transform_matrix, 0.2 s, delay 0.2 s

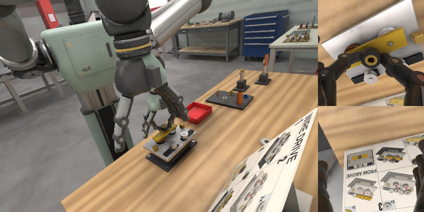R 627 -70 296, 0 0 -100, 0 100 0, 126, tips 0 -75 145, 23 74 147, 0 74 147, -23 74 147. L 422 87 116, 0 0 -100, 36 93 0, 22, tips 0 21 144, 23 -78 145, 0 -19 146, -23 -80 144. Base. Camera 897 -206 497, -76 46 -46, 58 79 -17
right matrix: -1.000 0.000 -0.002 0.627 0.000 1.000 -0.002 -0.070 0.002 -0.002 -1.000 0.296; gripper: 0.126; thumb: 0.000 -0.075 0.145; index: 0.023 0.074 0.147; middle: 0.000 0.074 0.147; ring: -0.023 0.074 0.147
left matrix: -0.931 0.365 -0.003 0.422 0.365 0.931 -0.001 0.087 0.003 -0.002 -1.000 0.116; gripper: 0.022; thumb: 0.000 0.021 0.144; index: 0.023 -0.078 0.145; middle: 0.000 -0.019 0.146; ring: -0.023 -0.080 0.144
base: 0.000 0.000 0.000

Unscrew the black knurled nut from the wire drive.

right matrix: -1.000 0.000 -0.001 0.627 0.000 1.000 -0.002 -0.069 0.001 -0.002 -1.000 0.296
left matrix: -0.891 -0.454 0.000 0.423 -0.454 0.891 0.003 0.087 -0.002 0.003 -1.000 0.117; gripper: 0.007; thumb: 0.000 -0.011 0.128; middle: 0.000 0.027 0.116
